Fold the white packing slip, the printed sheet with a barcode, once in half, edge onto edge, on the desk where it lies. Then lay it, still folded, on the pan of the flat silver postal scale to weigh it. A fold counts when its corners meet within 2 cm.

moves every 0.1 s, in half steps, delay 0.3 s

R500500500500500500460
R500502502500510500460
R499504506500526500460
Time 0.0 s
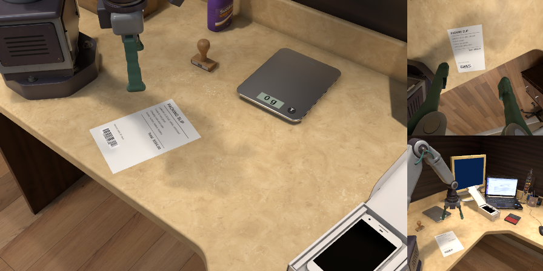C547 R470625407500600500512500401100

R498510509500536500460
R498514509500538500460
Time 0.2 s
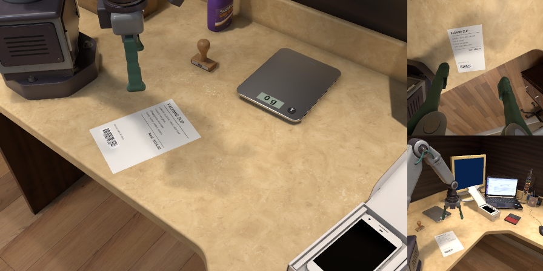C547 R470626407500600500509500400085

R498520509500538500479
R498524511500538500500
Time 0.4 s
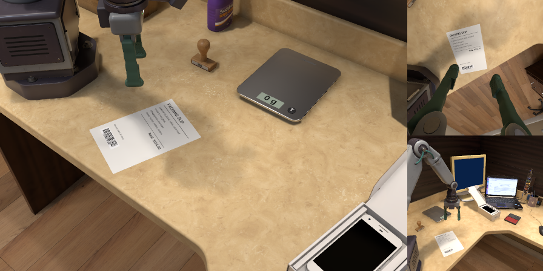C547 R469627408500600500492500400039

R498530511500538500500
R496534511500538500500
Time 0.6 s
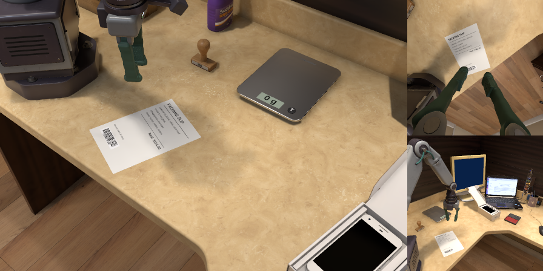C547 R469628409499600500482500402024

R496538511500538500500
R498542511500538500500
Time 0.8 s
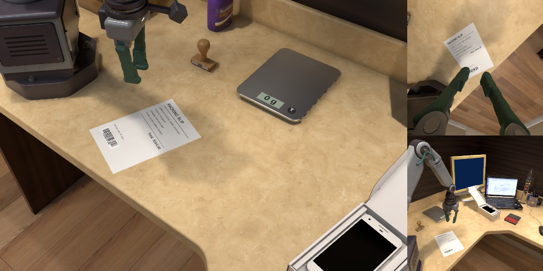C547 R469632410499600500468500405024

R498546511500538498500
R498548509500538498500
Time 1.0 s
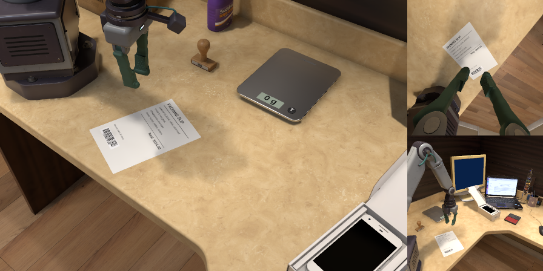C547 R468637411499600500452500412024

R498550509500538500500
R500554508500540500500
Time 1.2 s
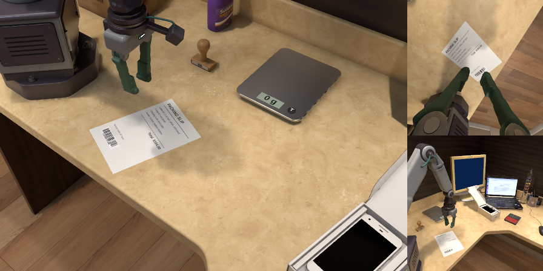C547 R468642412500600500440500420024

R499556506500538500500
R499556504500538500500
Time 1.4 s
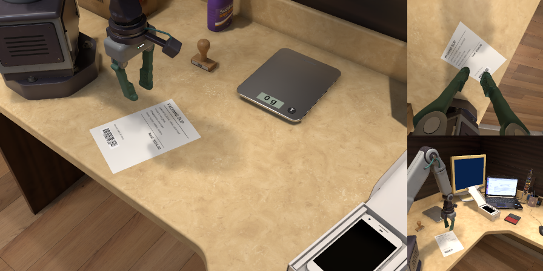C547 R468648413500600500429500430024

R499558504500530500500
R499560504500516500500
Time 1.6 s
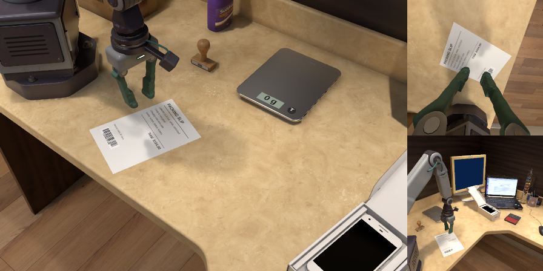C547 R468654414500600500419500441024

R500544502
R500518500
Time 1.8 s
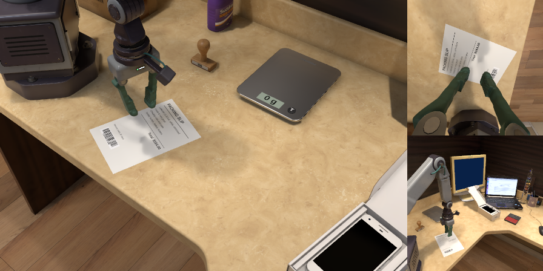C547 R468658414500600500415500448024

R500504500500500498500
R500500500
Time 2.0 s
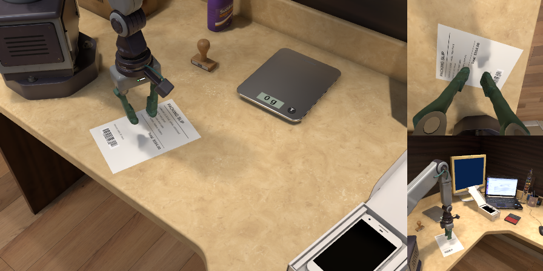C547 R468664415500600500413500450024

hold
R500510498500500500500
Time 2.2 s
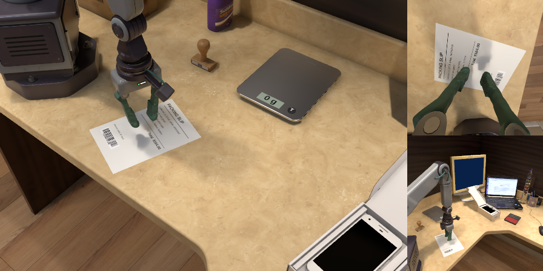C547 R468664415500600500413500450024

R499526496
R499536496
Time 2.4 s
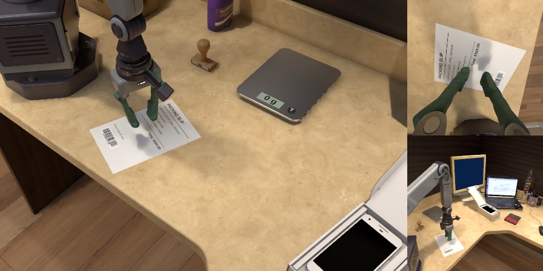C547 R468665415500600500413500450024

R500534498500502500500
R500526498
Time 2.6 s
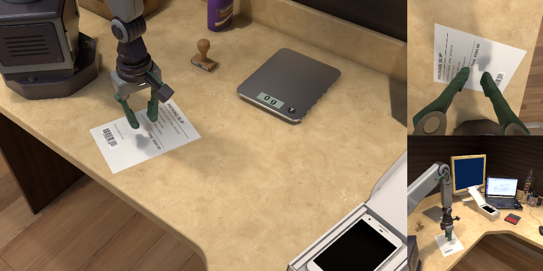C547 R468668414500600500413500450024

R500514500
R500506500
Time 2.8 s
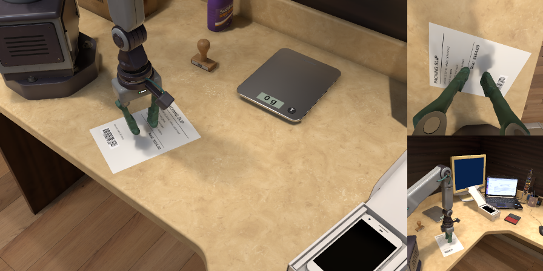C547 R467672414500600500413500451024

R500504500
R500504500
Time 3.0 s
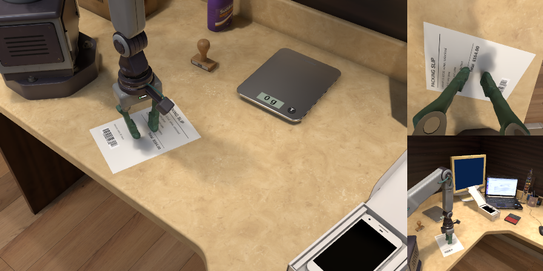C547 R467673414500600500413500451024

R500504500
hold
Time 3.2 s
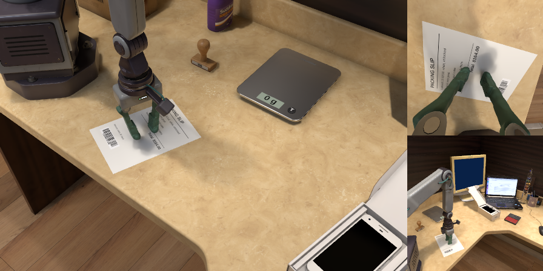C547 R467673414500600500413500451024

hold
hold
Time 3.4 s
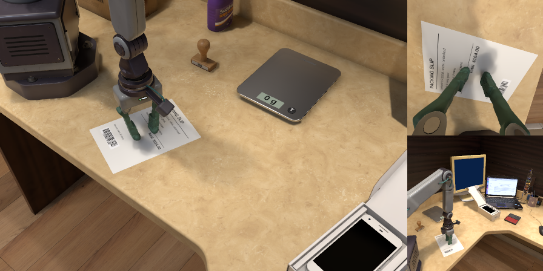C547 R467673414500600500413500451024

R500502500
R500504500
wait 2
R500506500
hold
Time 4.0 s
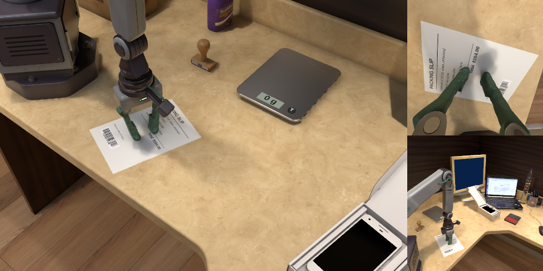C547 R467674414500600500413500451024

hold
R500506500500500500490
R500508500500500500490
R500508500500500500490
R500506500500500500493
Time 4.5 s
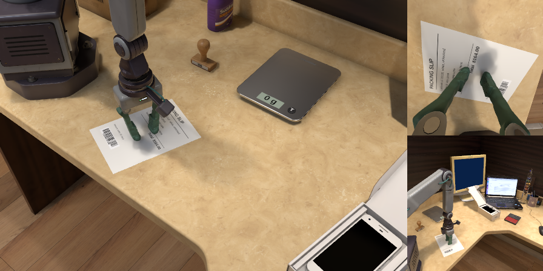C547 R468674414500600500413500451017

R500504500500500500494
hold
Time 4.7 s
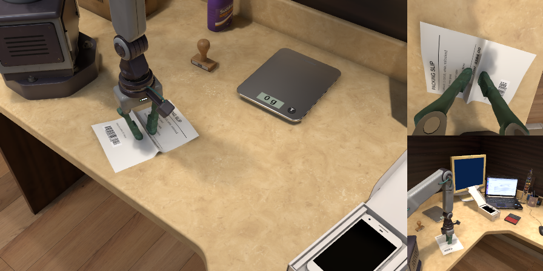C547 R468674414500600500413500451009

R500496500501500496495
R502492500503498493500
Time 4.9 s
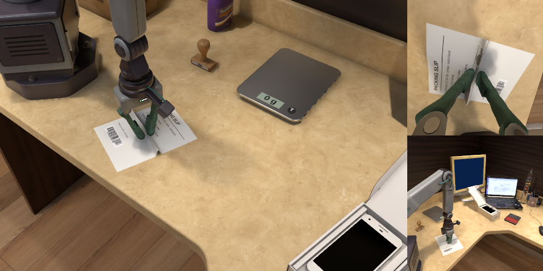C547 R468674414500600500413500451004

R502490502504500491500
R502488502504500491500
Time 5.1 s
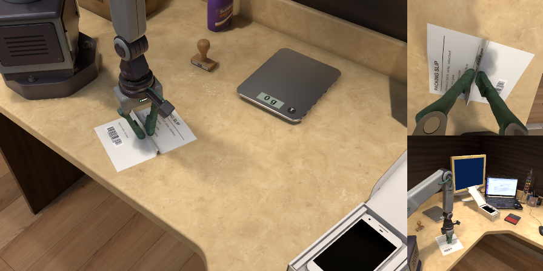C547 R468673414502600501413502451001

R502488502507500492500
R502490502506500490500
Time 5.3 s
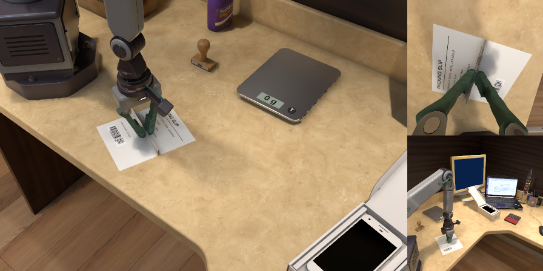C547 R468672414505600502413506451001

R502490502504500491500
R509482504506500489500
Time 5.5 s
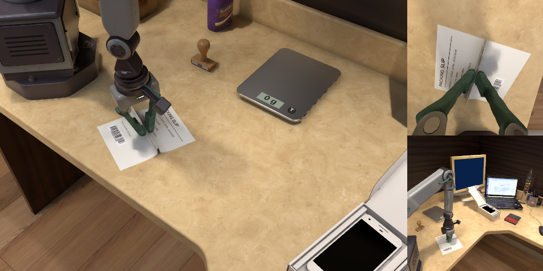C547 R468671414507600504413508451001

R523466511510500481500
R535454519513500475500
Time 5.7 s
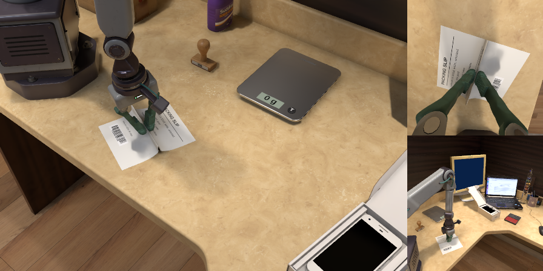C547 R469670415512599506414513451001

R552446530516500470500
R570440540519500467500
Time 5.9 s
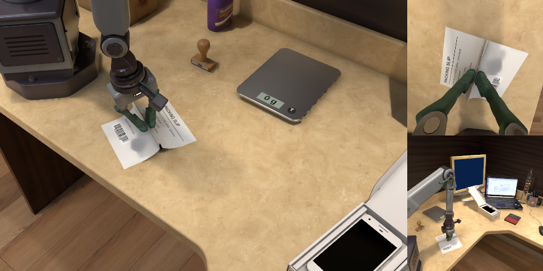C547 R471667415517598509415519452001

R582442546519498467500
R582450546519498467500
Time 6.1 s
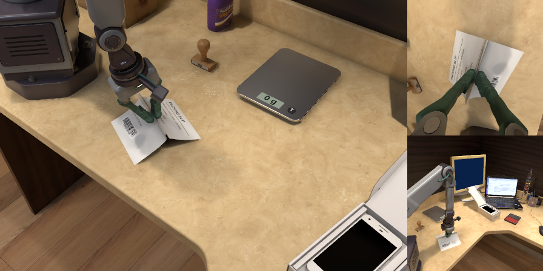C547 R478659420530594516418534454001

R563464533519500465500
R537476519519500465500
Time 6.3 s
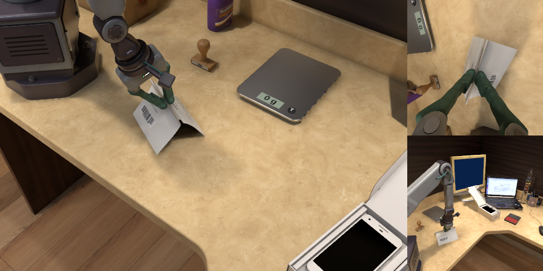C547 R487653425541588523423547456001

R502496500513500475500
R474516485506500489500
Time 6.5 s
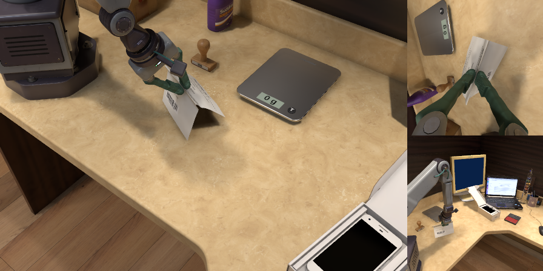C547 R492650428551581529430559460001

R458532476
R451540474
